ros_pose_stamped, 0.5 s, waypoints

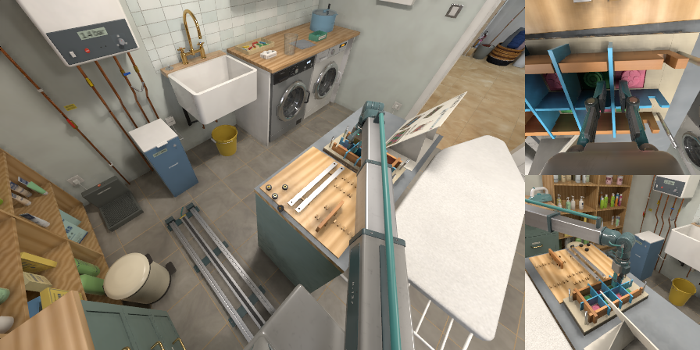R 850 434 907, -1 0 -100, 3 100 0, 20. Base. Camera 6 225 1613, 42 45 -79, 73 -68 0
pose: {position: {x: 0.8495, y: 0.4341, z: 0.9072}, orientation: {x: -0.016, y: -1.000, z: 0.001, w: 0.004}}
gripper: {position: 0.0200}
base: {forward: 0.0000, left: 0.0000, turn_left: 0.000}

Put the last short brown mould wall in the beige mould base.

pose: {position: {x: 0.8400, y: 0.4312, z: 0.9365}, orientation: {x: -0.016, y: -1.000, z: 0.001, w: 0.005}}
